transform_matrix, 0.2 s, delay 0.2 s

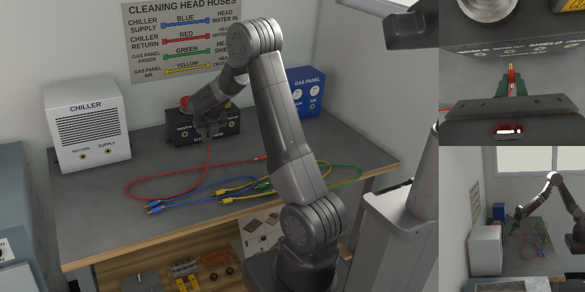R 664 14 61, 39 -1 -92, -2 -100 0, 15. Base. Camera -444 474 802, 76 -35 -54, -42 -91 0
matrix: 0.921 -0.022 0.390 0.664 -0.019 -1.000 -0.011 0.014 0.390 0.003 -0.921 0.061; gripper: 0.015
base: 0.000 0.000 0.000

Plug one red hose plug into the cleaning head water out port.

matrix: 0.926 -0.015 0.377 0.677 -0.014 -1.000 -0.006 0.014 0.377 0.000 -0.926 0.062; gripper: 0.000
